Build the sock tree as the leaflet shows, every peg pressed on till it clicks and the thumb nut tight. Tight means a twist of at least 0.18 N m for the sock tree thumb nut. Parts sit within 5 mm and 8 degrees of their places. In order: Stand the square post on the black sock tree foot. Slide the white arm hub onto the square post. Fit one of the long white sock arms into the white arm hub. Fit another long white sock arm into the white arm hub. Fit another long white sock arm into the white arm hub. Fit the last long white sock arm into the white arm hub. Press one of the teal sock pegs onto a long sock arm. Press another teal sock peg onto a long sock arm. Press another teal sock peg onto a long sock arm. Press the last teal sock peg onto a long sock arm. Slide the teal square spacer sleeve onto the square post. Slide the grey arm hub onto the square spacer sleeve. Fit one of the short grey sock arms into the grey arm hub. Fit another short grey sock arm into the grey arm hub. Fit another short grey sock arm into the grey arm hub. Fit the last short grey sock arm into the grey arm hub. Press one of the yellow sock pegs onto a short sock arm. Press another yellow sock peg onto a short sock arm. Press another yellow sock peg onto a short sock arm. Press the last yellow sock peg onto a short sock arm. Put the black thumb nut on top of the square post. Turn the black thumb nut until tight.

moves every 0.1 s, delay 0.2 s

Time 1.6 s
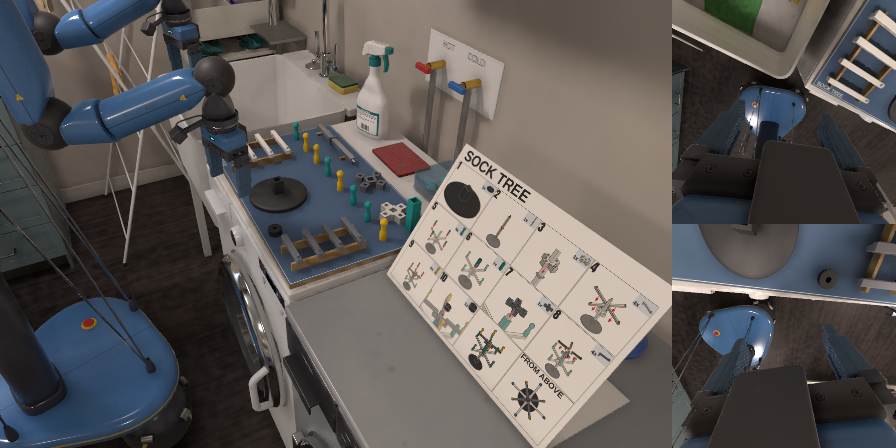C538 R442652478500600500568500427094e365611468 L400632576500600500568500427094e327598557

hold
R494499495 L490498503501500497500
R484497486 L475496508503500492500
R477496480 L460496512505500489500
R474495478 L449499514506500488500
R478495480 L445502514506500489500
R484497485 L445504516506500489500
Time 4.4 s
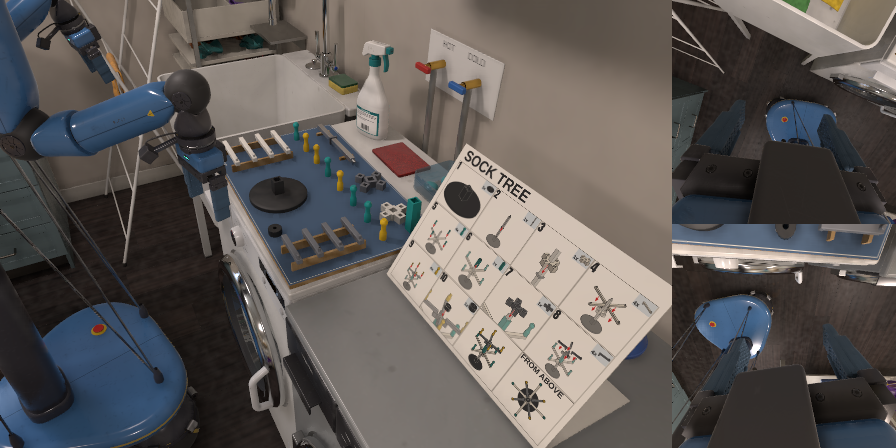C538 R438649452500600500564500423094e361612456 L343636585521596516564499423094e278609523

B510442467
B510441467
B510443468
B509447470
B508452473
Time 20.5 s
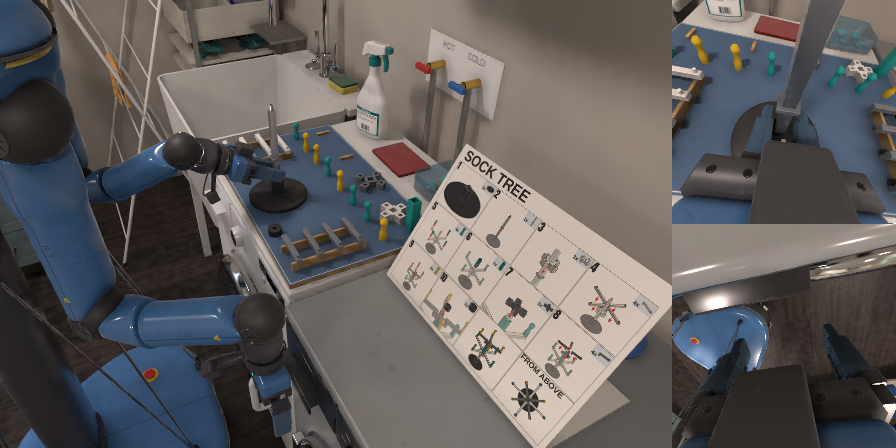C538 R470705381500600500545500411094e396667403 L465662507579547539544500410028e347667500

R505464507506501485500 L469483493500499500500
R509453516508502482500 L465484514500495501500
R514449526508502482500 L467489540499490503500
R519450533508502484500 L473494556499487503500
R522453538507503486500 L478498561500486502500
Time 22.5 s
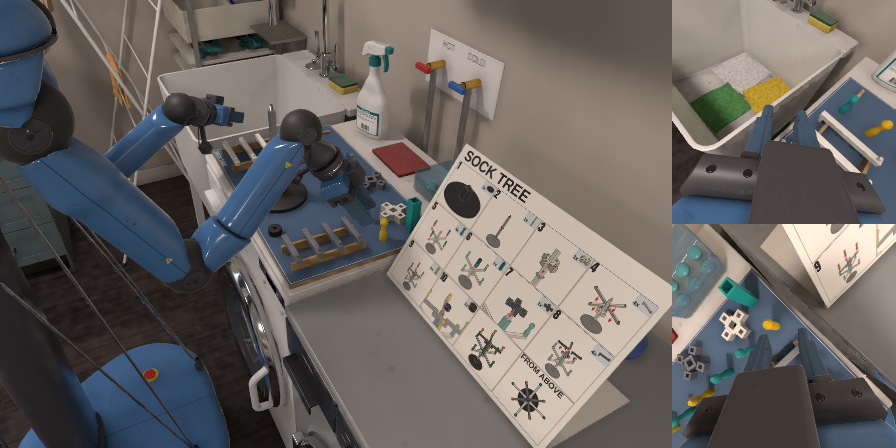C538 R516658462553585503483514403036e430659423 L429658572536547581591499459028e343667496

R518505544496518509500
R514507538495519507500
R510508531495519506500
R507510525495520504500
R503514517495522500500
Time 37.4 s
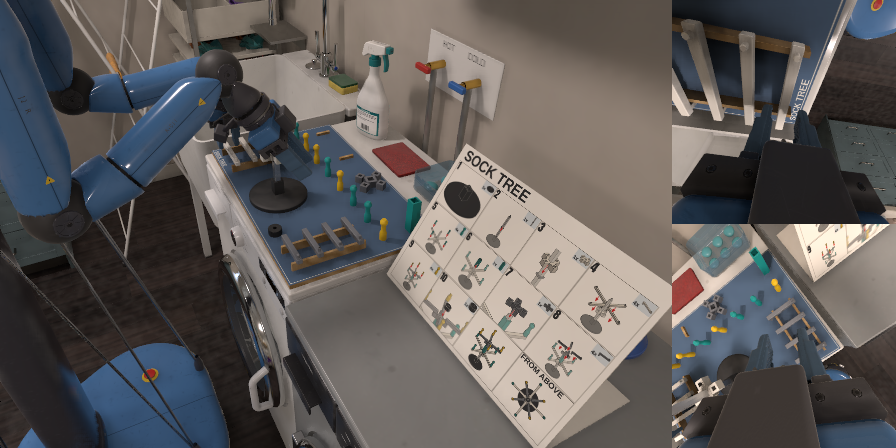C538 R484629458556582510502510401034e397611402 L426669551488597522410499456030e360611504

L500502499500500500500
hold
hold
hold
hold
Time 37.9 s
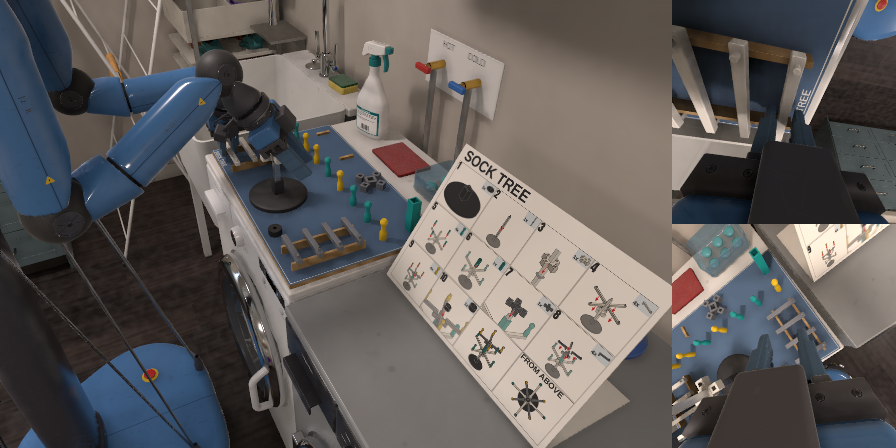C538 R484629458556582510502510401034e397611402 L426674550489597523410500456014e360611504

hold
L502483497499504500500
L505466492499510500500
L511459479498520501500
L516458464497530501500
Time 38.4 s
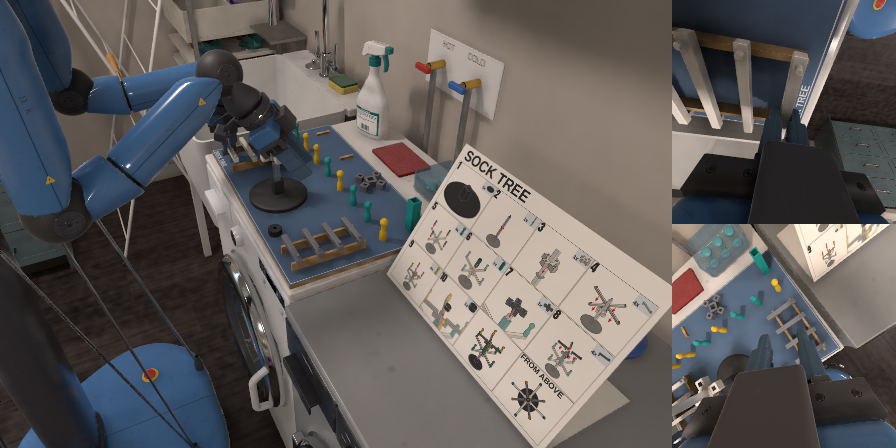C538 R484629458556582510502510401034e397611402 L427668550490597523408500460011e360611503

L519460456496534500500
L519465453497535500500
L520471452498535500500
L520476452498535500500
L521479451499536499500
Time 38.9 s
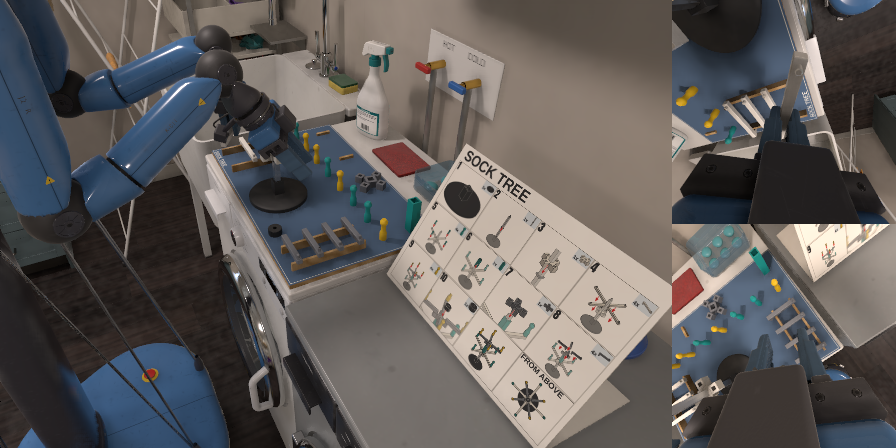C538 R484629458556582510502510401034e397611402 L436647529503598521401499517011e359611501

L522480451500536498500
L520485456501534498500
L517491464501532498500
L512497476501528498500
L506502487501521498500
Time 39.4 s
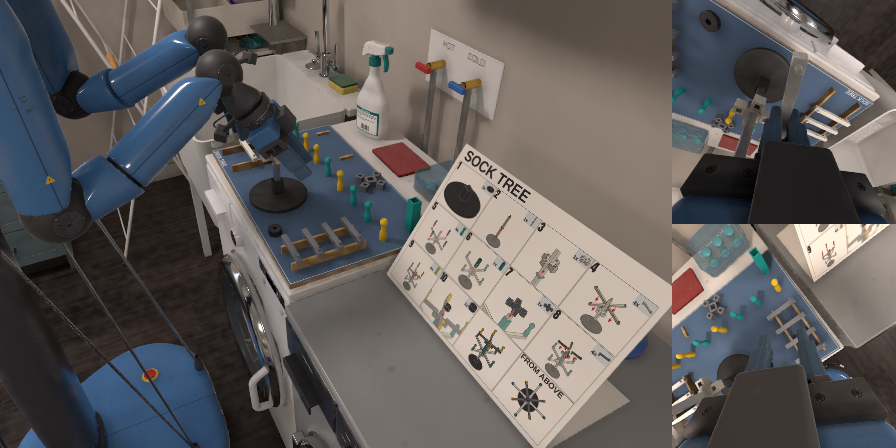C538 R484629458556582510502510401034e397611402 L447637504517597515433500574011e363610499

L501507495501511498500
L499509500
L499508500
L500505500500500500500
L500503500
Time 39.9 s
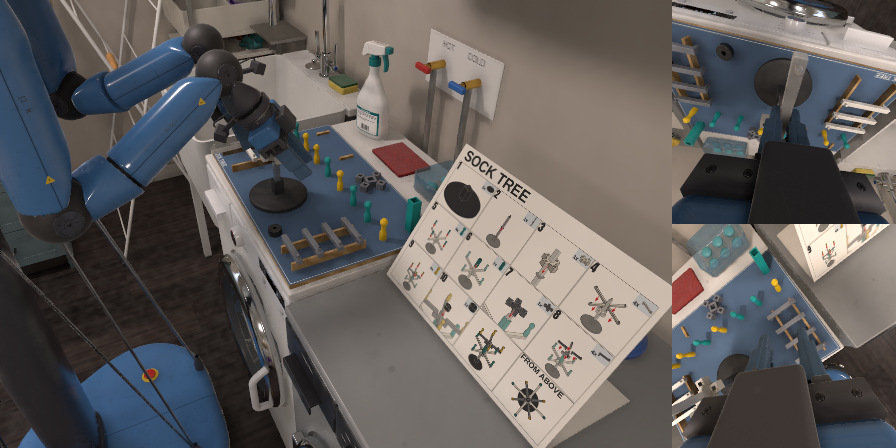C538 R484629458556582510502510401034e397611402 L449640499523597512454500589011e361611498

hold
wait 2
L499501500
L499503500
L500504500499500501500
L500504500
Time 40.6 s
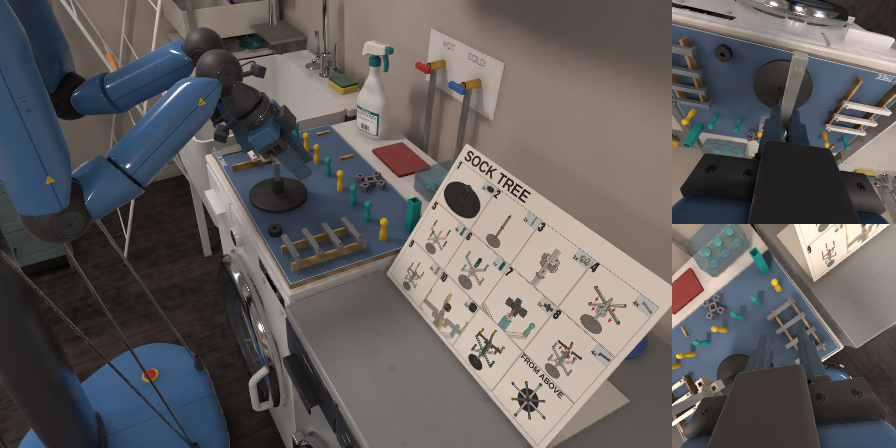C538 R484629458556582510502510401034e397611402 L449641499523597512454500589011e361611498

L500504500500500500500
L500505500
L500507500
L500508500500500499500
L500507501
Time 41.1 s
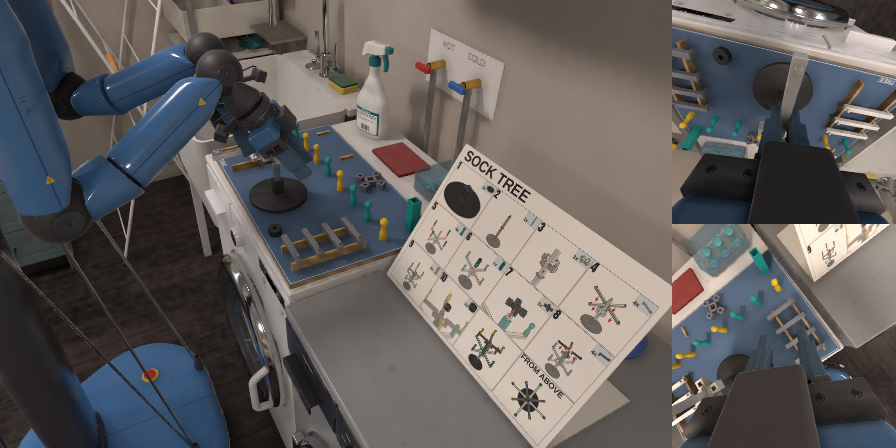C538 R484629458556582510502510401034e397611402 L449644499522597511454500589011e360611498

L499506501
hold
L499502500501500500500
L500502500
hold
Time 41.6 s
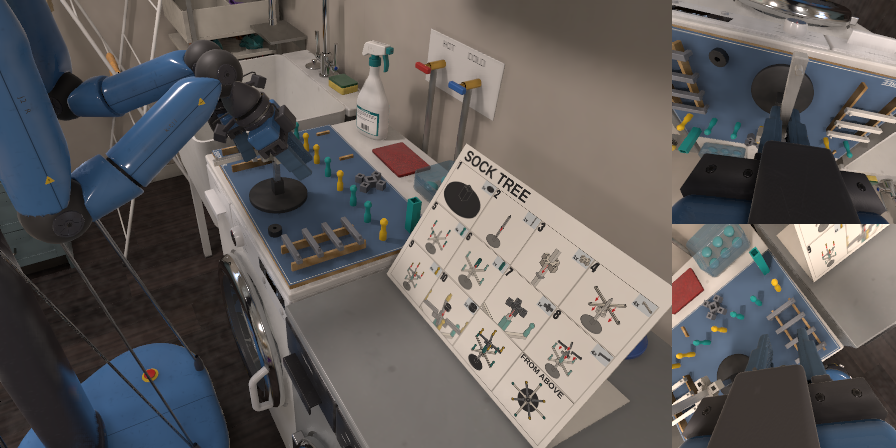C538 R484629458556582510502510401034e397611402 L449647499524596512454501589011e358611498

L500502500499500501515
hold
hold
hold
R500500500
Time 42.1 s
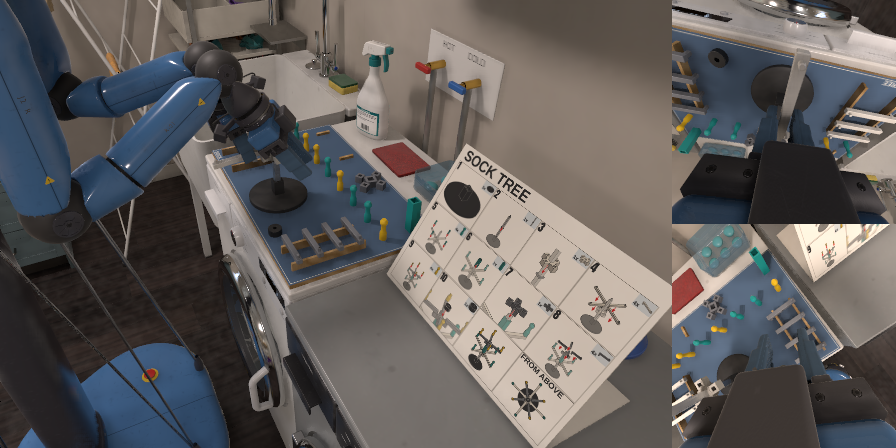C538 R484629458556582510502510401034e397611402 L449648499524596512454500589025e358611498

hold
hold
L499484501500498500500
L499471503498495500500
L498476513494485501500
L497489525491474503504
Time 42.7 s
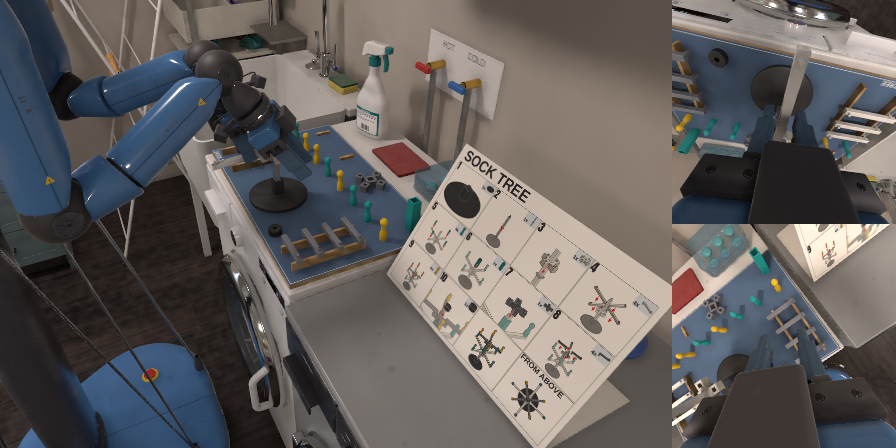C538 R484629458556582510502510401034e397611402 L449645499523596512453500588026e359611498

L498501536490470503500
L498510543491469503500
L499514547492468504500
L501516547493469504500
L503517546494469504500
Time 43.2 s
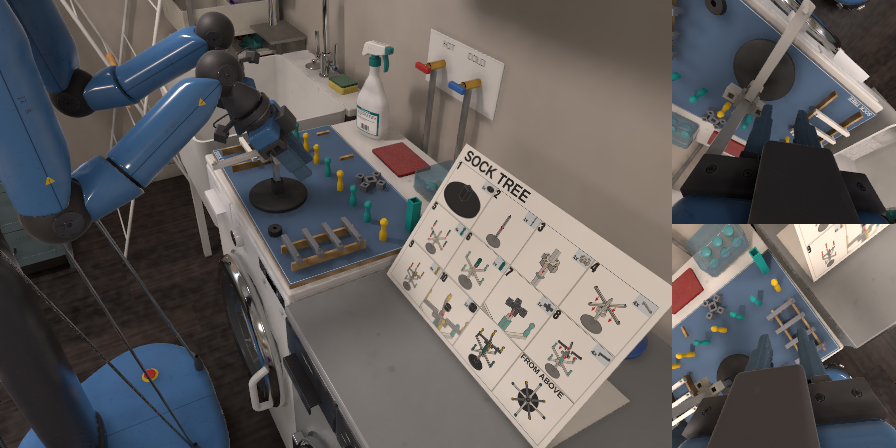C538 R484629458556582510502510401034e397611402 L448641514516599506419510557030e364610501

L503517544495468504500
L504521544496468504500
L505525544497469504500
L504527537499472504500
L503527528500475503500
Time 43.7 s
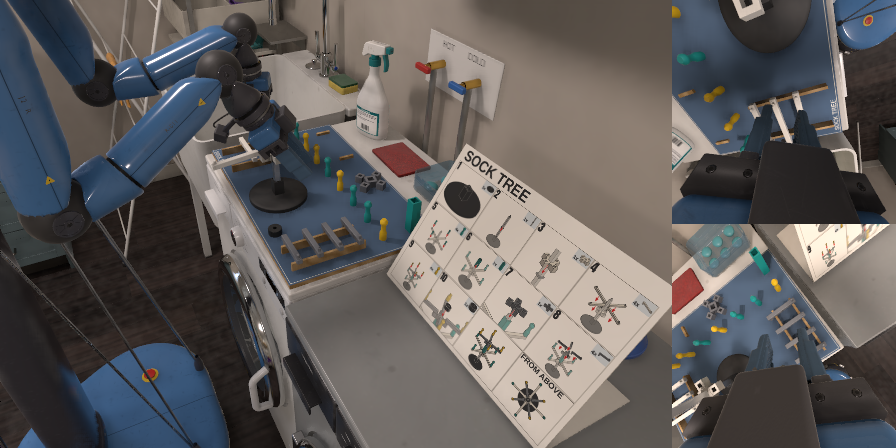C538 R484629458556582510502510401034e397611402 L449651540506600500400506498030e374608509

L502523517501481502500
L501518507501487502500
L501509502501494501500
L500502500
hold
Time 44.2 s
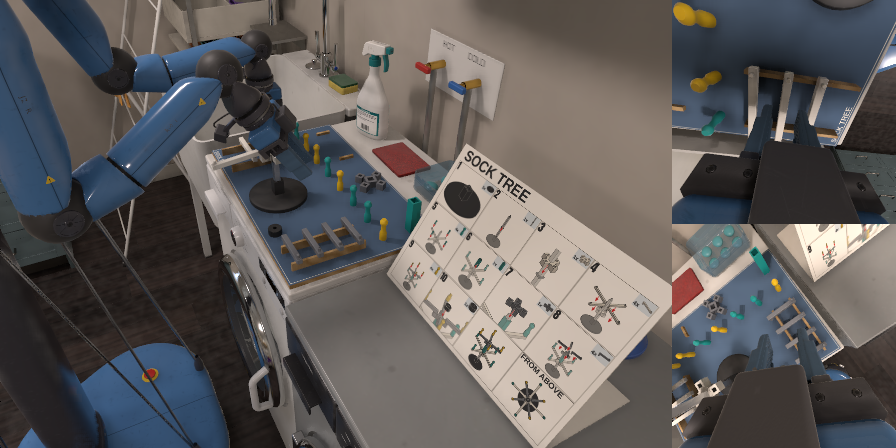C538 R484629458556582510502510401034e397611402 L451664553500600499410500457030e380605516

hold
L500511500
L500521499
L499520499
L499515499500500500470
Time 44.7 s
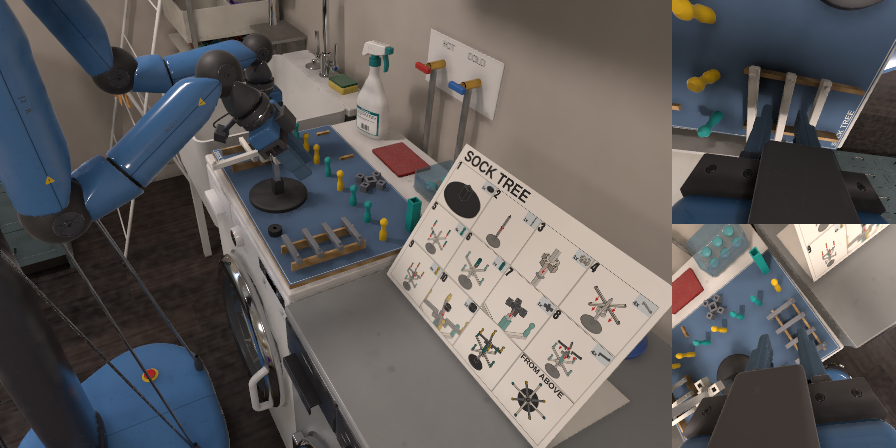C538 R484629458556582510502510401034e397611402 L451667554500600500410500456030e381604516

L499508500
hold
L500499500
hold
hold
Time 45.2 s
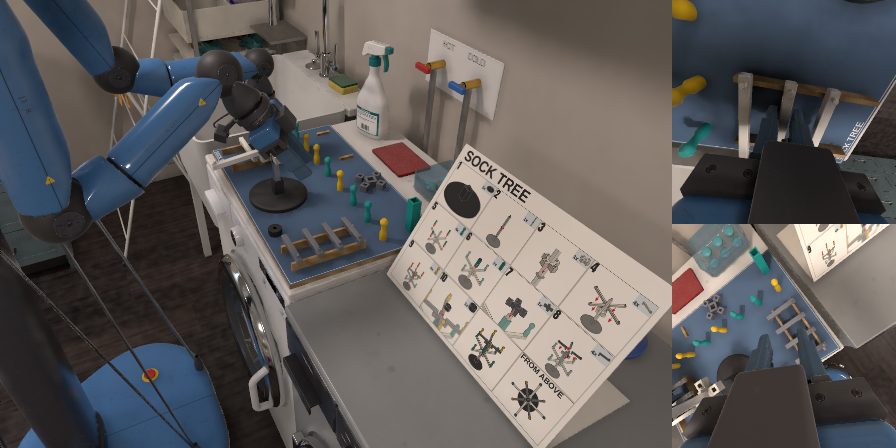C538 R484629458556582510502510401034e397611402 L451674553500600500410500456012e381604516

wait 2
L503484500500497498500
L507469499500494497500
L519464492500485495500
L531464484500475493500
L537466479500470494500
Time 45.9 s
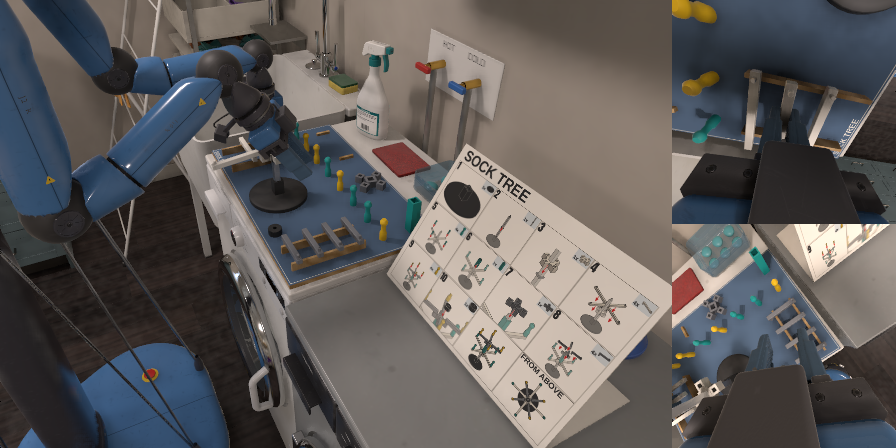C538 R484629458556582510502510401034e397611402 L452667553502600500412502452011e380605515

L538469478498469495500
L534474477497469496500
L529476477497469497500
L525476476497469497500
L521475473496469498500
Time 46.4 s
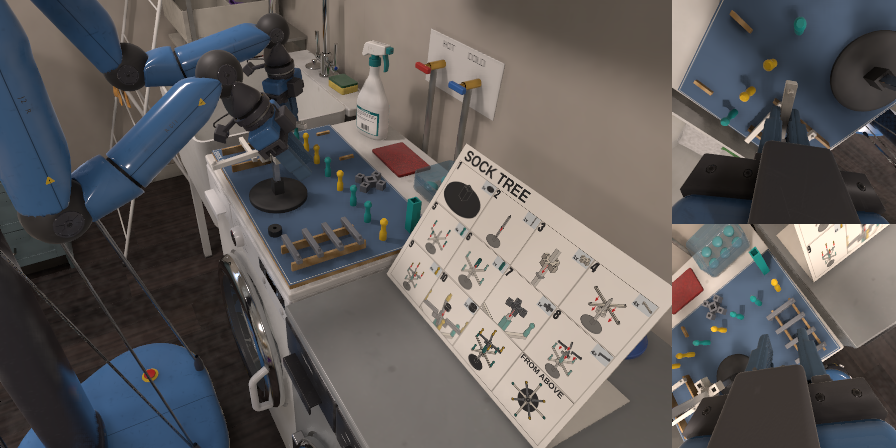C538 R484629458556582510502510401034e397611402 L471649542512599503450508414011e389601513

L516475470496469500500
L514476468496469501500
L510481468496470501500
L505488471497472502500
L501499477497477503500
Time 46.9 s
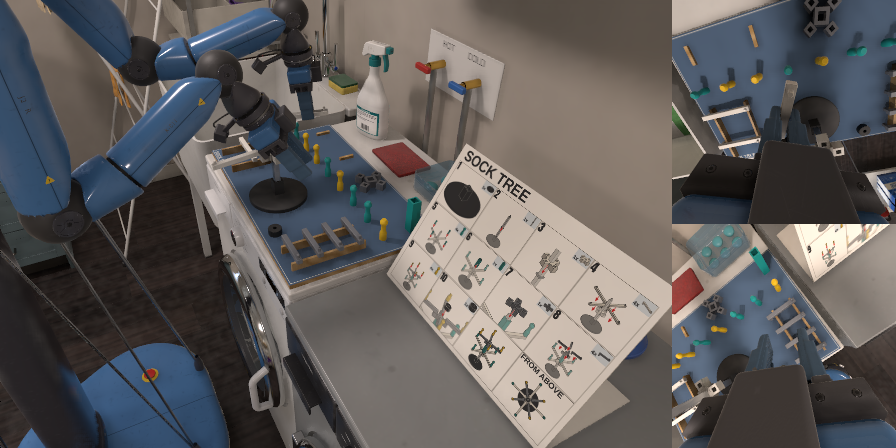C538 R484629458556582510502510401034e397611402 L482636527512599504508503400011e399597509

L499508484498483503500
L499512493499491501500
L500511498
L499508500
L499505501
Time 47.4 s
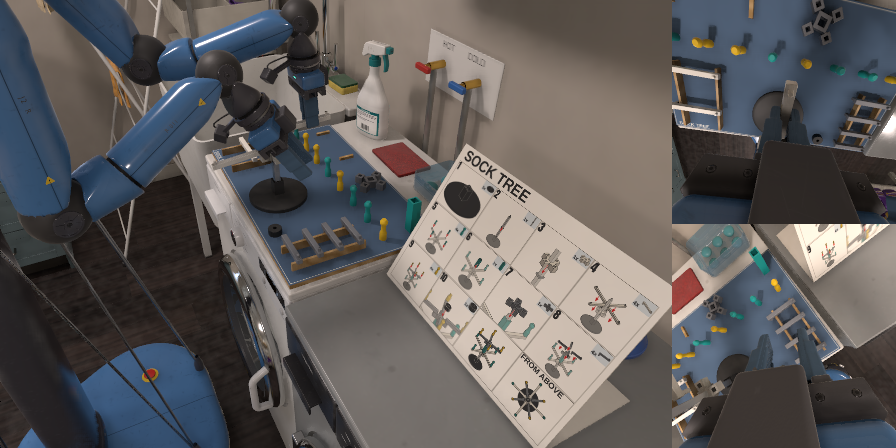C538 R484629458556582510502510401034e397611402 L483636516507600504544501410011e402595505

hold
L500500500
hold
hold
L500503500499500501500
L500506500499500502500
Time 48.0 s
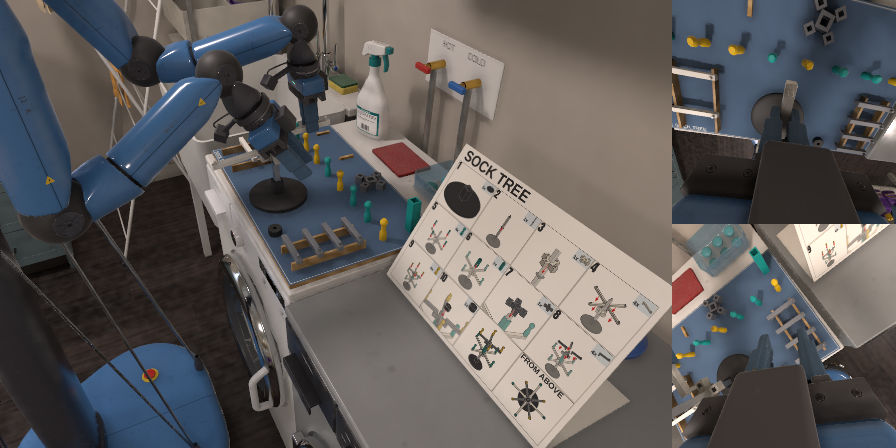C538 R484629458556582510502510401034e397611402 L483639516507600504544500410011e401595505

L500505500
L500504500
L500505500
L500507500500500501500
L500508500
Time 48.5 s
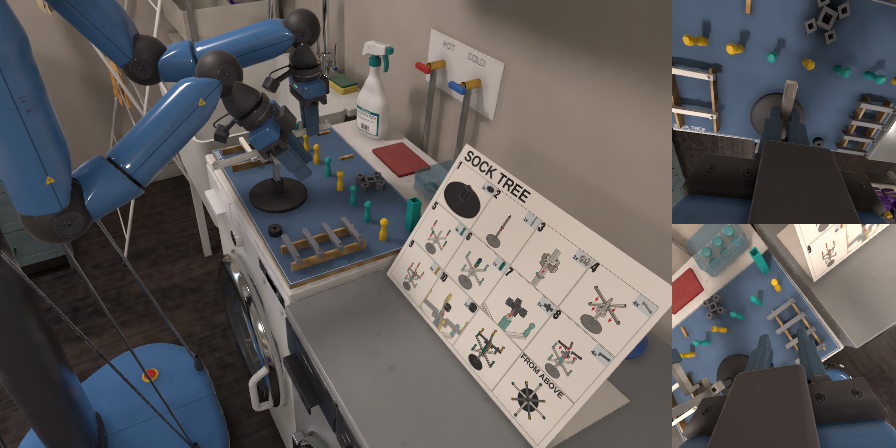C538 R484629458556582510502510401034e397611402 L483641516505600503544500410011e402595505

L501509500499500501500
L501508501499500502500
L501507501499500502500
L500504500
hold
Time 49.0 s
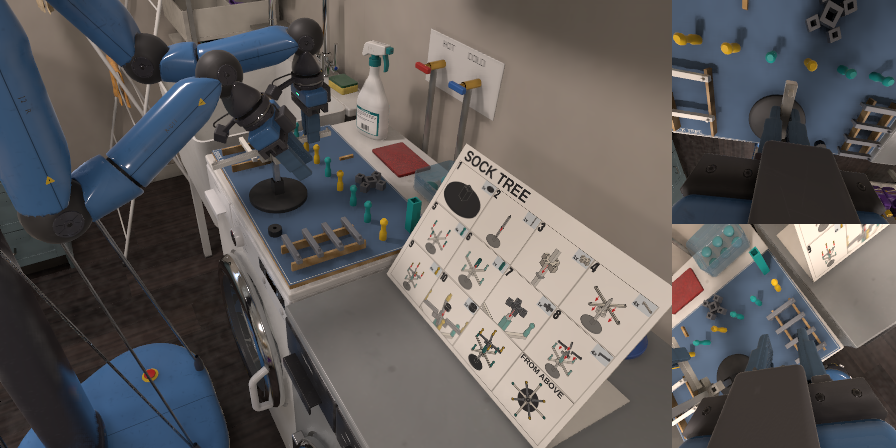C538 R484629458556582510502510401034e397611402 L484646516503600502544500410011e403594506

L499501500500500500500
hold
hold
R502503508500491504500
R504507517500481507500
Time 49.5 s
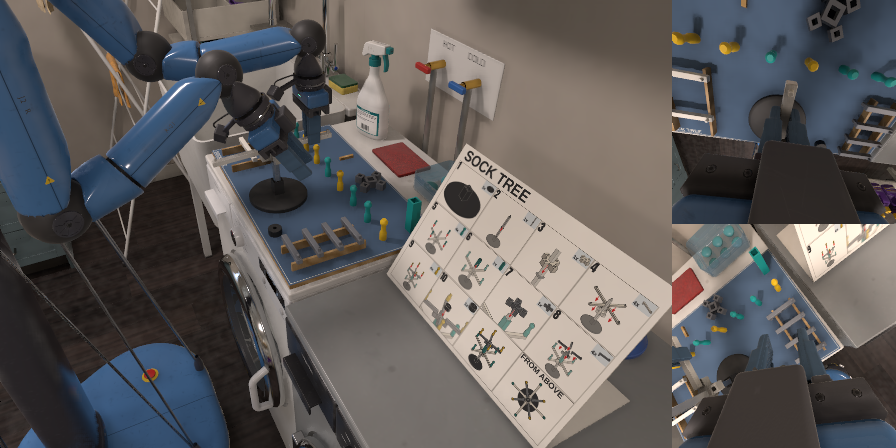C538 R484629458556582510502510401034e397611402 L484647516501600501544500410011e404593506

R505511523501475509500
R504514525503471510500
R503514526505469509500
R502513526507469509500
R501512529509469509500
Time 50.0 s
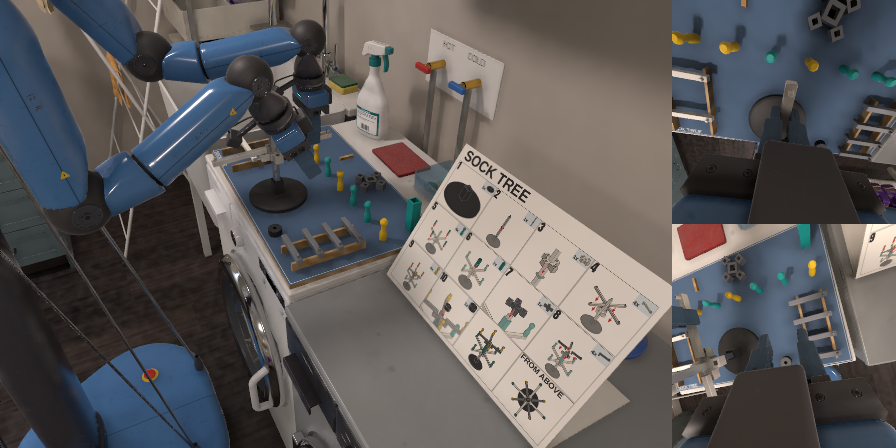C538 R486635469535588531541516410034e403611406 L484647516501600501544500410011e404593506

R500511531510471508500
R500510530511474507500
R499509526511478507500
R500507519510484505500
R500505513508490503500
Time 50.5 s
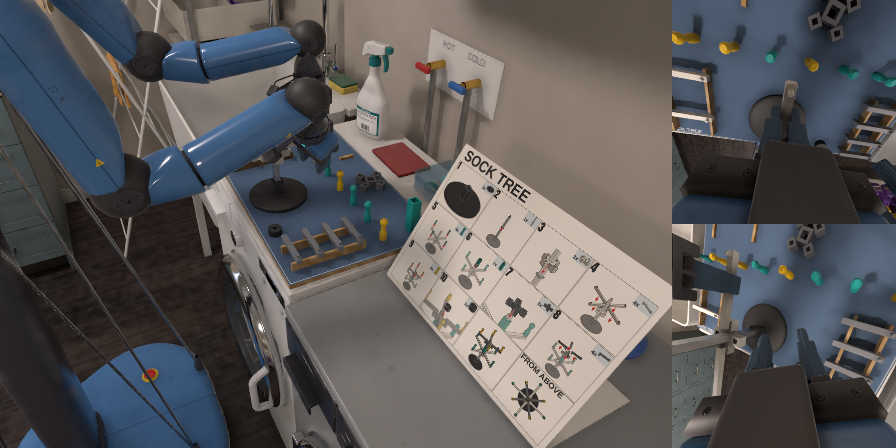C538 R486641485497583556577538448034e418609413 L484647516501600501544500410011e404593506

R500502507504495501500
hold
R499500500500500500500
hold
hold
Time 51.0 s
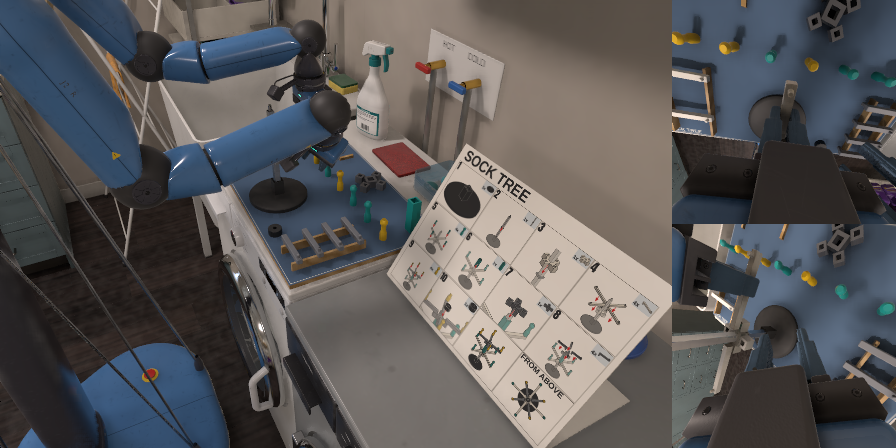C538 R486643490486577563581545463034e424607416 L484647516501600501544500410011e404593506

hold
hold
R500501500
hold
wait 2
L500500500500500500515
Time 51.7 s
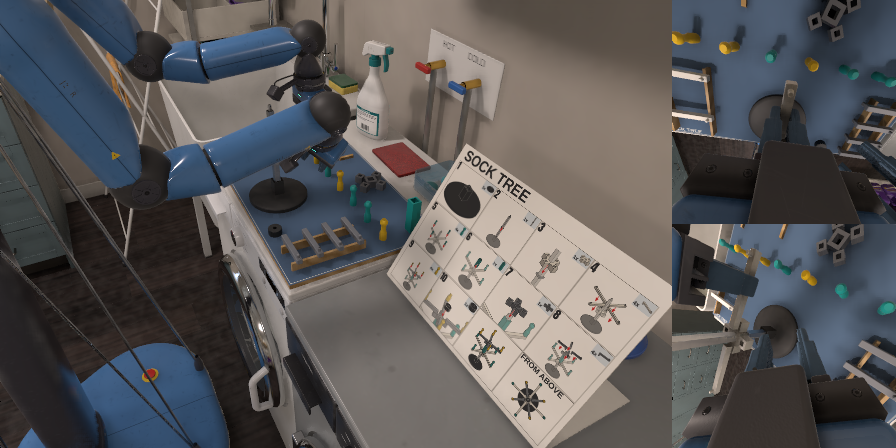C538 R486644490486577563581545463034e424607416 L484647516501600501544500410011e404593506

hold
hold
hold
hold
hold
hold
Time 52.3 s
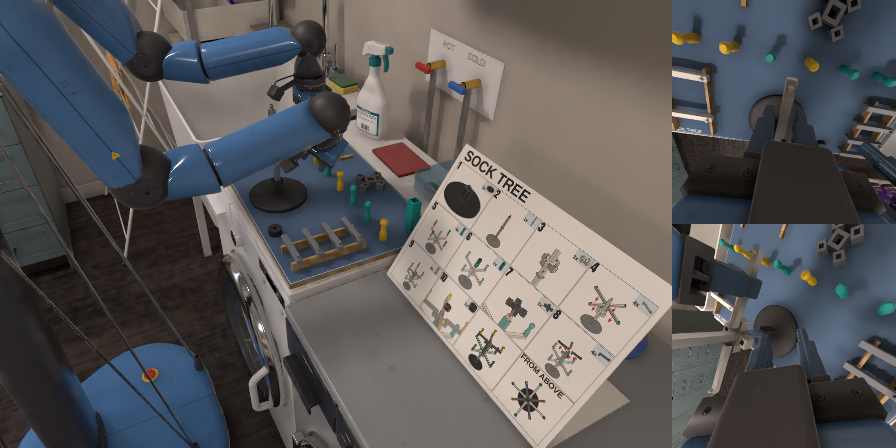C538 R486644490486577563581545463034e424607416 L484647516501600501544500410026e404593506

hold
R513493492501503499500 L498485500500497500500
R527485484501506497500 L495473501499492500504
R536480477502507496500 L487480509497482500500
R539480474502508495500 L477495518496473500500
R536481476501508495500 L470507524495469501500
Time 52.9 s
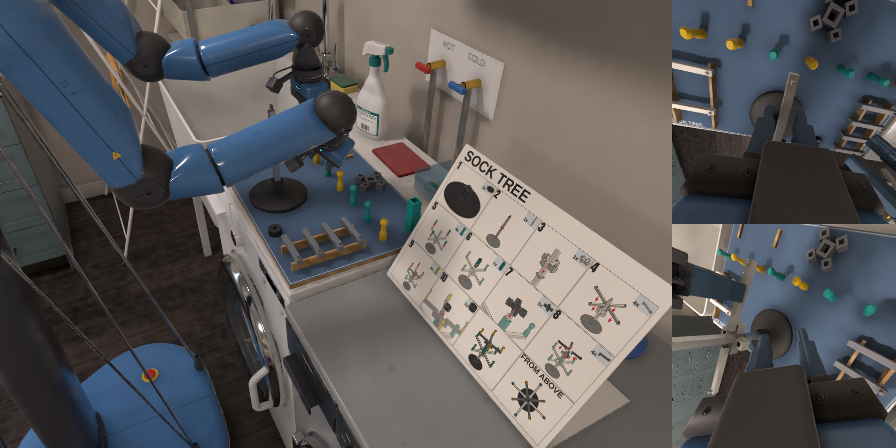C538 R492641486490576564580544460034e426606415 L483641517501600500549499413026e404594506

R531482481501507496500 L466516525494468501500
R523487486501506497500 L467520525494468501500
R515492490501504498500 L469520524494468502500
R507496494500502498500 L469520523494468502500
R502499498500501499500 L468520523494468502500
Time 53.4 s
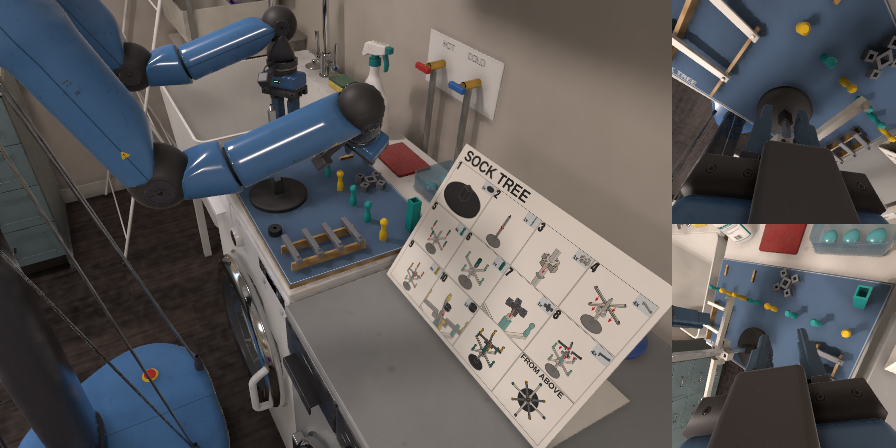C538 R510631475505574567577540450034e433604413 L467645529503600491589494454030e390601511

L466521523494469502500
L465522522494470502500
L470521521494472502500
L476519518494476502500
L484516513495482502500
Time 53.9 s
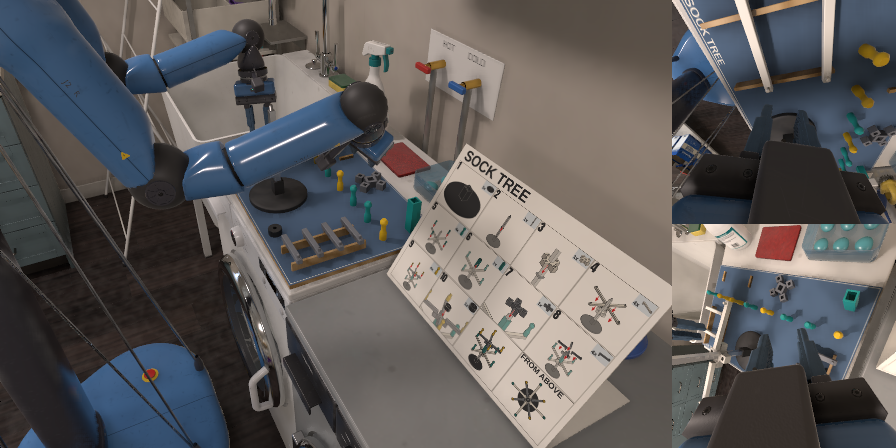C538 R512630473507574567577539449034e433604413 L449657541507598482599495514030e375607513

L491512508497487501500
L496506504499493500500
hold
hold
hold
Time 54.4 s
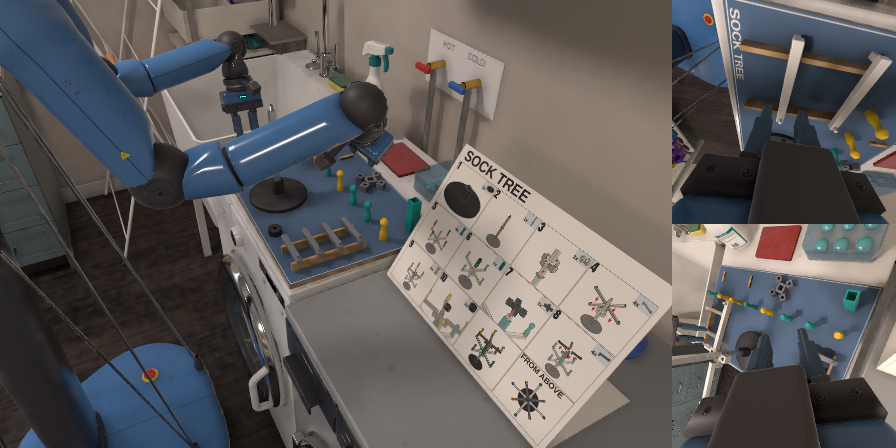C538 R512630473507574567577539449034e433604413 L441664548512597477590500544030e370608514

R500499500
hold
R500498500
hold
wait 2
L500511501
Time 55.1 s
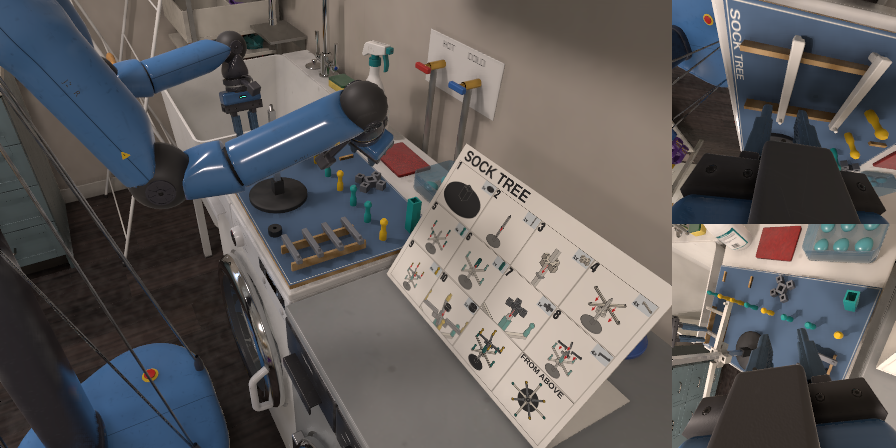C538 R512630473507574567577539449034e433604413 L441664548512597477590500544030e370608514

L500522501
L500522500
L500516500500500500470
L500508500
hold
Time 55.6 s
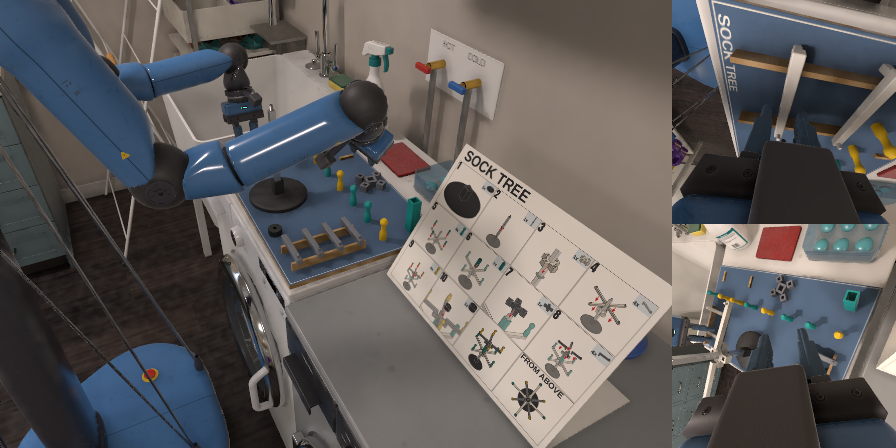C538 R512630473507574567577539449034e433604413 L441672548511597477590500544030e370608514

hold
hold
hold
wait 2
L503483501
L509467502
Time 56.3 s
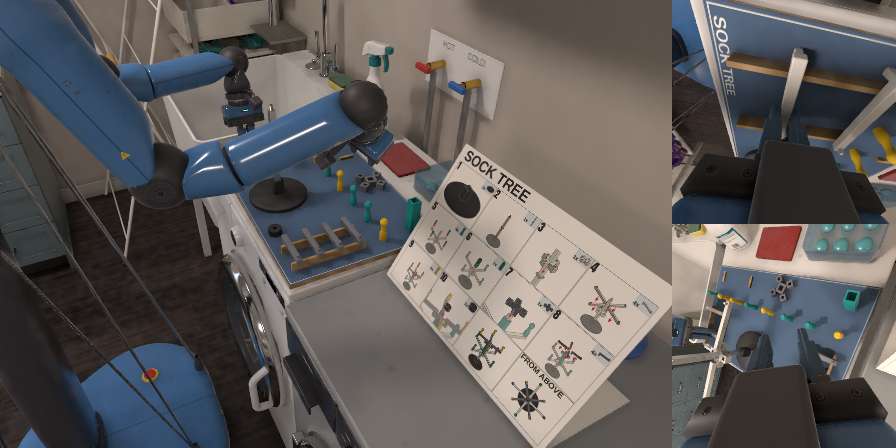C538 R512630473507574567577539449034e433604413 L441674548512597477590500544011e370608514

L525463502500500499500
L540466501500500498500
L549469499500500498500
L552473495
L552477492500500498500
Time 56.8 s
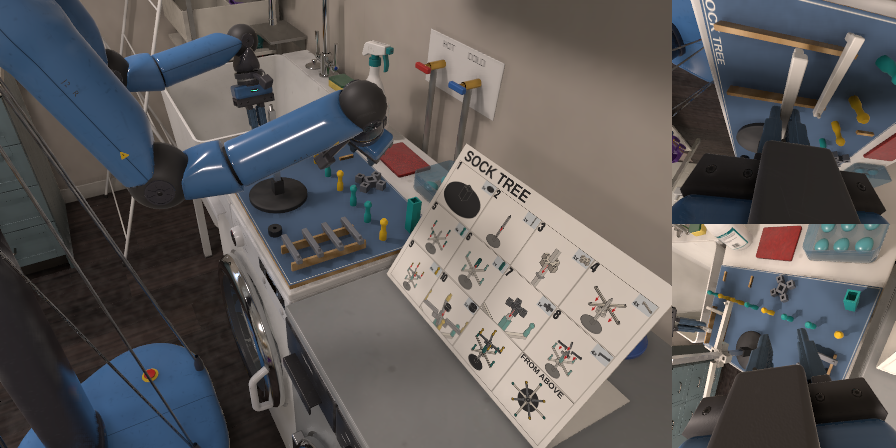C538 R512629473507574567577539449034e433604413 L451659549513596477590498544011e377605517

L551479491
L551478489500500498500
L551477488
L551478486501500498500
L550478482
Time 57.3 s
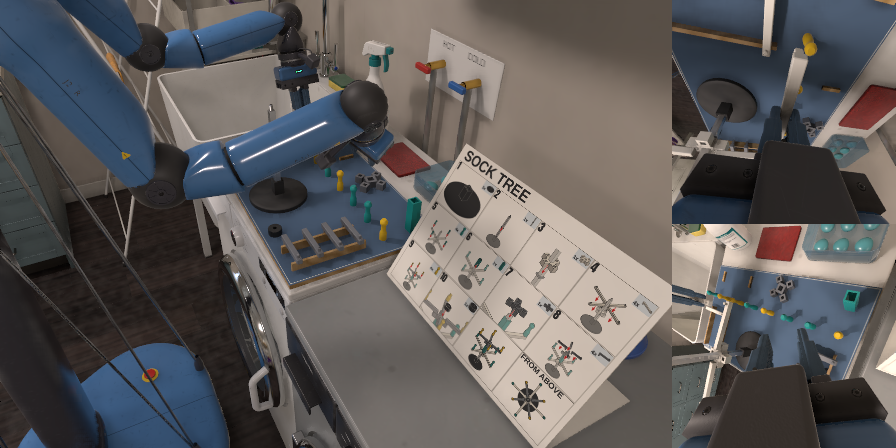C538 R512630473507574567577539449034e433604413 L480646545515596477590496544011e399593523

L539477472
L525477461
L503482452
L486487447500500500500
L474493447499500501500
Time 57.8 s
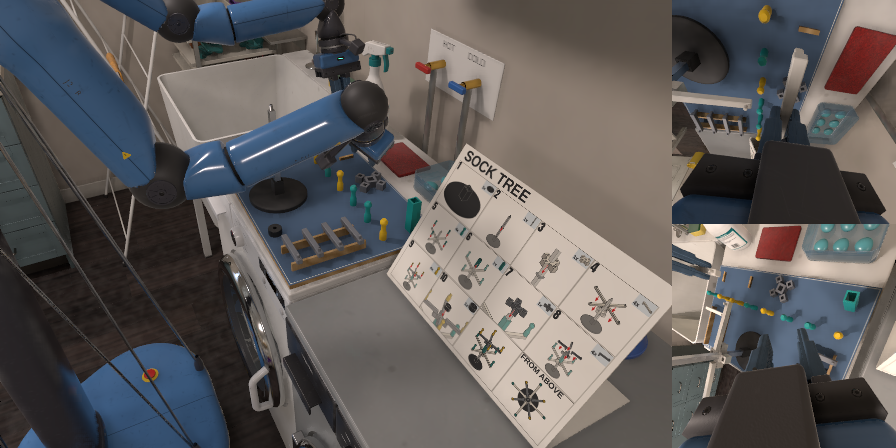C538 R513630473507574567577539449034e433604413 L503634531517596478590495544011e417579520

L470496449
L468500451499500502500
L467503452499500503500
L464507456
L463511461499501502500
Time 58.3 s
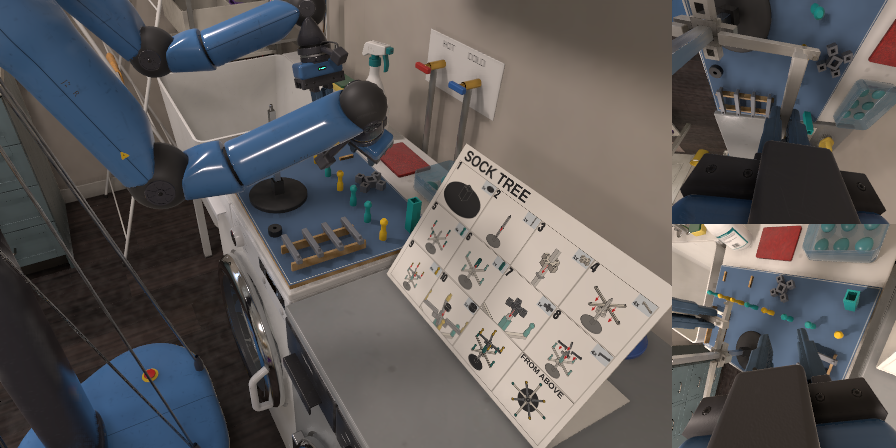C538 R512630473507574567577539449034e433604413 L491630502516596478590495544011e405593506

L468515472499501503500
L475518484
L486516494
L496513499
L500509501
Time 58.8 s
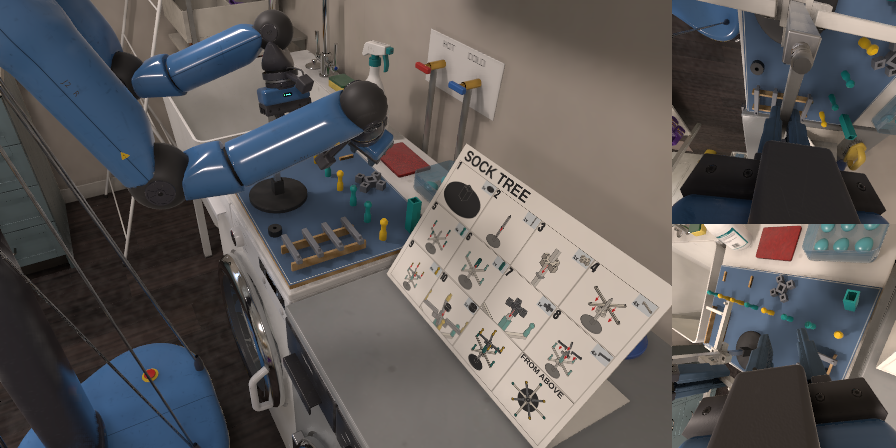C538 R512630473507574567577539449034e433604413 L474636484512597477590499544011e390602499

L501505501
L500502500
hold
hold
hold
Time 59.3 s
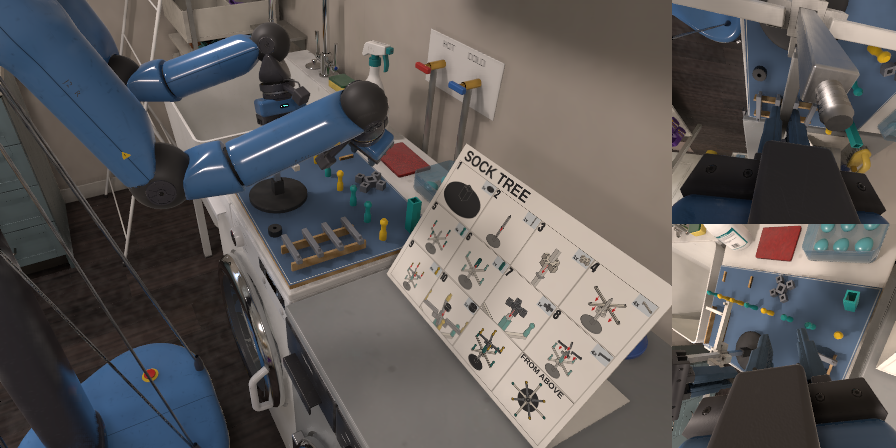C538 R512630473507574567577539449034e433604413 L473641484512596477590499543011e389603499

L501502501
L501505501499499500500
L501505500
L500505500
L499505500
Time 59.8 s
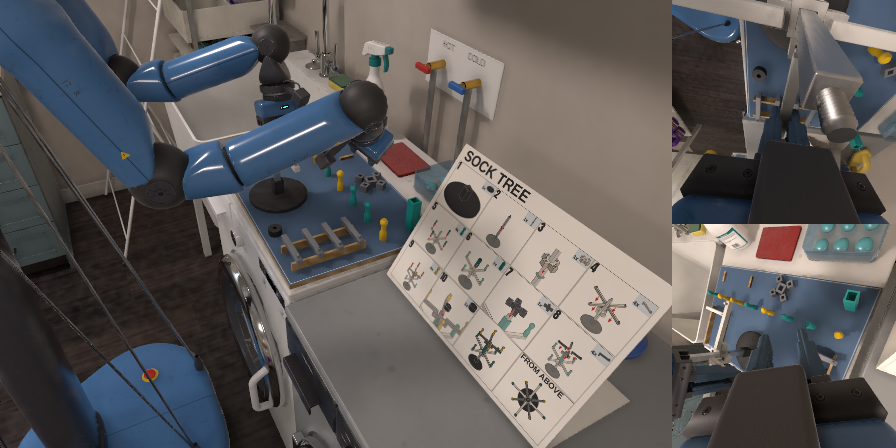C538 R512630473507574567577539449034e433604413 L473642484512596476590500544011e388603499

L499505500
L500506500501500500500
L500508500
L500507500501500501500
L500506500
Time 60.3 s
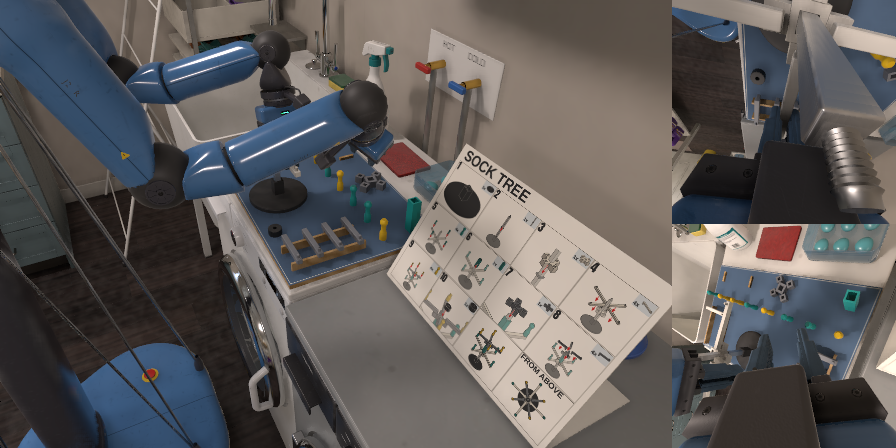C538 R512630473507574567577539449034e433604413 L473645484512596476590500544011e388603499

hold
hold
hold
L500501500499500500515
hold
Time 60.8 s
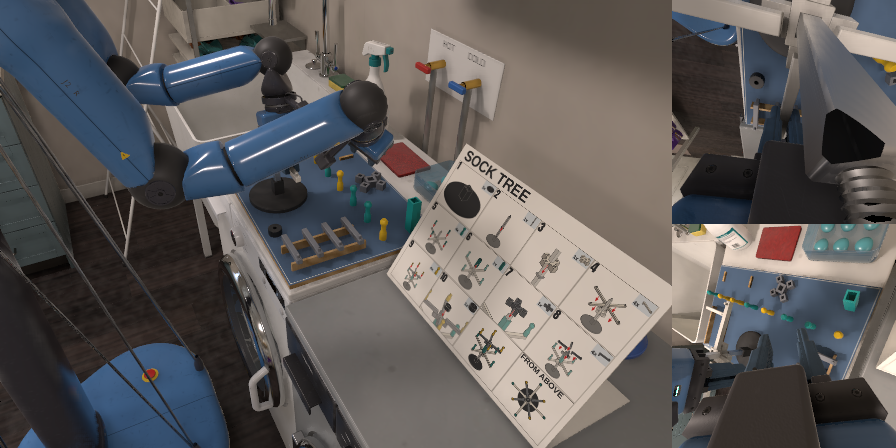C538 R512630473507574567577539449034e433604413 L473647484511597478590500544011e388603498

R500500500
hold
hold
hold
hold
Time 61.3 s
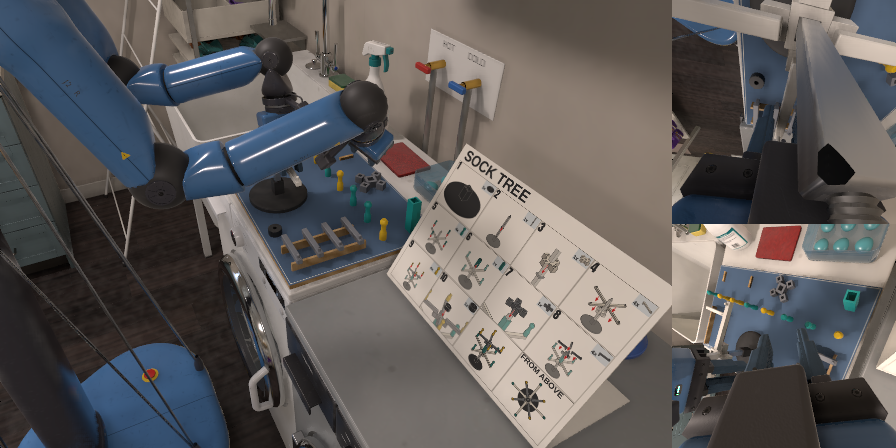C538 R512630473507574567577539449034e433604413 L474648484511597477590500544026e388603499

hold
L500485500501503499500
L501472502502507499500
L506470507505517498500
L511473513507526497500
L515477520508529497500
L516481526508530498504
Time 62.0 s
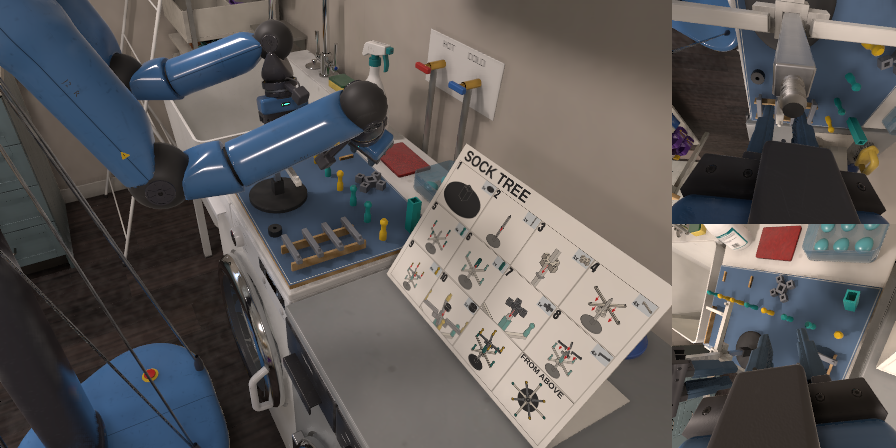C538 R512630473507574567577539449034e433604413 L475638486510597480595497532026e391601499

L517484529508531499500
L519486531508531499500
L518489534507531500500
L517493536507530501500
L514497536506530502500
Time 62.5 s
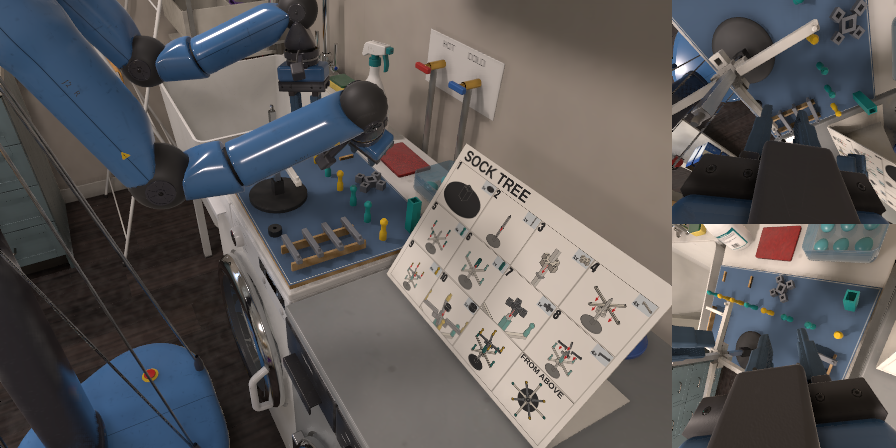C538 R512630473507574567577539449034e433604413 L484628500505599490596492473030e405593502

L510499536506531503500
L505502534506531503500
L501504532506531503500
L498506531506531504500
L495509529505531505500
